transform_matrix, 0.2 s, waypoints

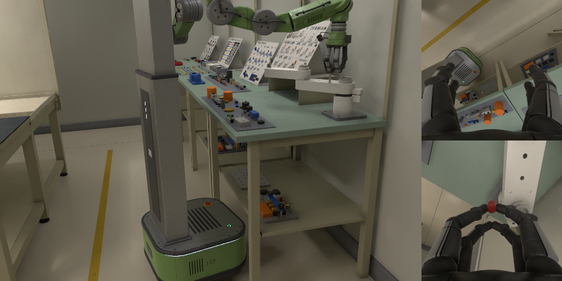R 534 -363 990, -1 1 -100, 92 38 -1, 10, tips 19 -12 146, 18 13 146, -18 6 145, -18 -5 146. L 22 538 989, 0 0 -100, 68 73 0, 126, tips 18 74 147, 18 -74 147, -18 -74 147, -18 74 147. Base. Camera -547 -1557 1196, 38 88 -30, 91 -41 -4
right matrix: -0.380 0.925 -0.014 0.534 0.925 0.380 0.008 -0.363 0.013 -0.009 -1.000 0.990; gripper: 0.010; thumb: 0.019 -0.012 0.146; index: 0.018 0.013 0.146; middle: -0.018 0.006 0.145; ring: -0.018 -0.005 0.146
left matrix: -0.729 0.685 0.003 0.022 0.685 0.729 -0.004 0.538 -0.005 -0.001 -1.000 0.989; gripper: 0.126; thumb: 0.018 0.074 0.147; index: 0.018 -0.074 0.147; middle: -0.018 -0.074 0.147; ring: -0.018 0.074 0.147
base: 0.000 0.000 0.000

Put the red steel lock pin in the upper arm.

right matrix: -0.340 0.940 0.005 0.563 0.940 0.340 0.004 -0.399 0.002 0.006 -1.000 0.996; gripper: 0.000; thumb: 0.019 -0.001 0.141; index: 0.018 -0.004 0.138; middle: -0.018 -0.010 0.138; ring: -0.018 0.011 0.138
left matrix: -0.729 0.685 0.003 0.022 0.685 0.729 -0.003 0.538 -0.004 0.000 -1.000 0.989
